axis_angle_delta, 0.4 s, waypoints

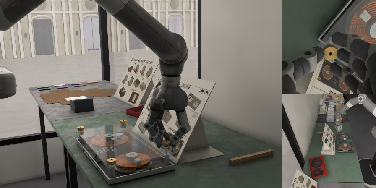R 544 -395 957, -3 8 -100, -51 85 9, 21, tips 0 -20 176, 30 13 176, 0 24 179, -30 13 176. Base. Camera -5 -1200 1292, 49 85 -19, 86 -50 -4

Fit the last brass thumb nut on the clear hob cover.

position: 0.0 -0.1 -1.1; rotation: 0.97 0.25 0.04 1.6; gripper: 0.6; thumb: 0.0 0.6 -0.2; index: 0.0 0.1 0.1; middle: 0.0 -1.3 -0.4; ring: 0.0 0.1 0.0
